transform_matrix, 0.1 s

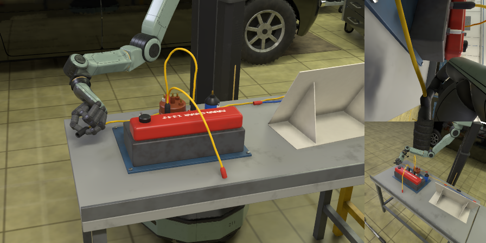R 742 282 73, 71 38 -59, -45 89 4, 5, tips 22 38 129, 24 69 131, 8 54 75, -13 52 68. Base. Camera 1418 1545 843, -58 -67 -46, -76 65 2
matrix: -0.541 -0.448 0.712 0.742 -0.238 0.893 0.381 0.282 -0.807 0.037 -0.589 0.073; gripper: 0.005; thumb: 0.022 0.038 0.129; index: 0.024 0.069 0.131; middle: 0.008 0.054 0.075; ring: -0.013 0.052 0.068
base: 0.000 0.000 0.000

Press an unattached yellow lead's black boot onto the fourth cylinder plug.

matrix: -0.552 -0.401 0.731 0.741 -0.174 0.913 0.369 0.282 -0.816 0.076 -0.573 0.077; gripper: 0.000; thumb: 0.022 0.045 0.126; index: 0.025 0.062 0.127
